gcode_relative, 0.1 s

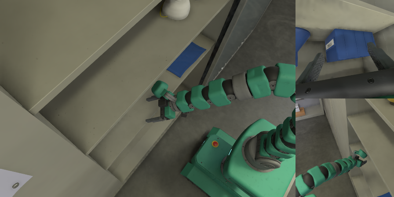R 559 237 123, 65 48 -59, -61 79 -2, 90. Camera 327 531 1023, 27 -33 -90, -78 -63 0

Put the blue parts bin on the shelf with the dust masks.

G91 G1 X20.2 Y11.5 Z-0.4 A0.2 B-0.5 C1.9 S90.0
